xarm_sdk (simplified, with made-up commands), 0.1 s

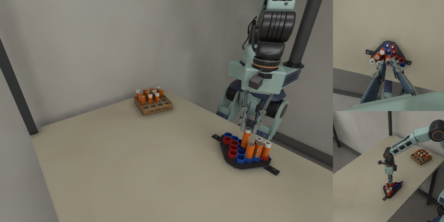R 469 245 128, 0 -1 -100, 52 -85 1, 20. Base. Camera 978 472 462, -54 -68 -50, -78 62 0
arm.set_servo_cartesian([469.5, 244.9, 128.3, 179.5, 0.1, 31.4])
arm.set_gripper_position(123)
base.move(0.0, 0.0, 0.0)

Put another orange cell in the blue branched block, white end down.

arm.set_servo_cartesian([466.2, 259.4, 124.3, 179.8, -0.2, 31.4])
arm.set_gripper_position(68)
